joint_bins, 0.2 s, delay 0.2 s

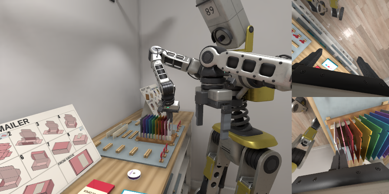R joints -63 146 41 132 -81 70 30, 254 -220 133, -23 -32 -92, 81 -59 0, 1. L joints 80 66 -66 132 -83 103 -114, 320 240 252, 0 0 -100, 0 100 0, 110. Torso joints 474. Base. Camera 639 680 441, -26 -95 -17, -96 27 -2

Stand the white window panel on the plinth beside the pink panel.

127 128 128 127 127 128 128 1 128 128 128 128 128 128 128 255 128 128 128 128
